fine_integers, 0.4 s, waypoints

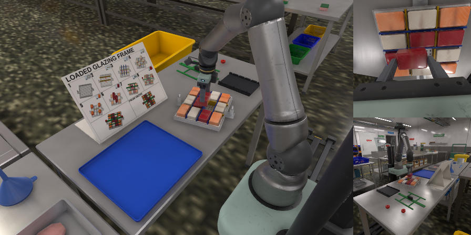R 467 -227 110, 0 1 -100, 30 -95 -1, 68. Base. Camera -8 547 749, 48 -58 -65, -78 -63 -1
46657,-22666,11027,-30990,-4815,-26,6819,0,0,0

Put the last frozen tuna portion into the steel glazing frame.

45695,-25891,8944,-31093,-4556,98,6592,-1,0,0
